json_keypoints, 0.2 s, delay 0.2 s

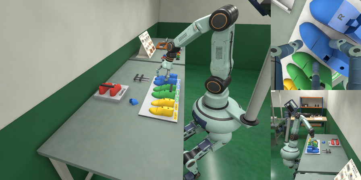R 178 -319 82, 17 -11 -98, -82 54 -20, 65, tips 0 -40 146, 35 20 146, -35 20 146. Base. Camera 695 571 598, -25 -81 -54, -95 30 -1
{"arm": {"points": [157.8, -305.7, 199.9, 212.8, -341.9, 91.1, 143.7, -296.3, 73.8], "thumb": [0.0, -40.0, 146.5], "index": [35.2, 20.1, 146.4], "middle": [-35.0, 20.0, 146.4]}, "base": [0.0, 0.0, 0.000]}

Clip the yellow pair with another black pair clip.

{"arm": {"points": [201.9, -356.2, 226.7, 246.8, -387.0, 113.3, 184.6, -345.1, 102.6], "thumb": [0.0, -33.9, 146.5], "index": [29.9, 17.7, 146.5], "middle": [-29.9, 17.6, 146.4]}, "base": [0.2, 0.1, 0.000]}
